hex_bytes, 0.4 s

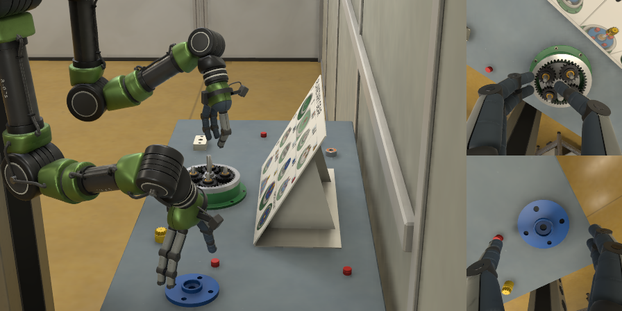R -100 783 1297, 0 100 0, -57 0 -82, 126, tips 0 -74 145, 12 73 146, -12 73 147. L -55 719 1788, -5 99 10, 44 12 -89, 30, tips 0 24 145, 12 -23 147, -12 -23 147. Base. Camera 852, -1 39 92, 100 2 0

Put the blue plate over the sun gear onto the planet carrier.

800800800800800800000800800800800800800800800800A665A088F7468067BFBFA80080D8018007EB8018007F4801800800800
